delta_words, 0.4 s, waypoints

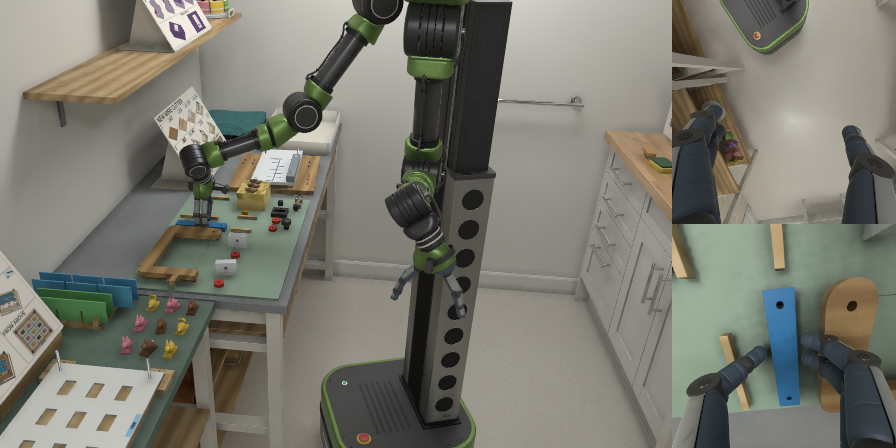R -384 911 1766, 0 100 -3, -9 -3 -100, 37, tips 0 -28 145, 12 27 146, -12 26 146. L 225 781 1153, -1 100 6, 90 4 -44, 126, tips 0 75 145, 12 -74 147, -12 -74 147. Base. Camera 949, 1 46 89, 100 -3 0

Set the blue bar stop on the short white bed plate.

R down 8 away 2 tipaway 0 open 1t500500500i500500500m500501500 L right 1 B500500500
